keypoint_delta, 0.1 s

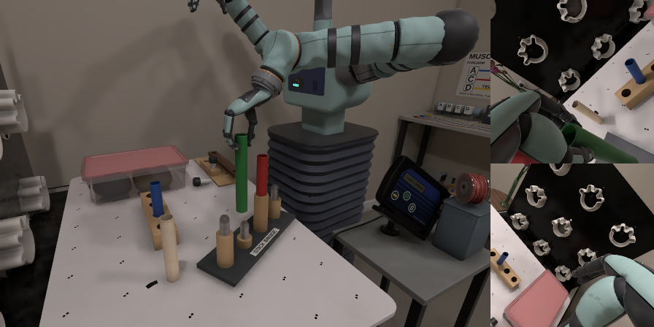R -105 -129 908, 0 100 0, -85 0 -52, 81, tips 13 -10 103, 18 89 104, 3 89 105. L -9 168 549, 0 100 0, 84 0 54, 20, tips 13 -21 105, 17 -54 105, 3 -52 105. Base. Camera 429, 0 36 93, 100 -1 0

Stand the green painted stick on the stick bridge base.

R500500500500500500500500500 L511509486488499492512499508t501485496i500510497m501505498
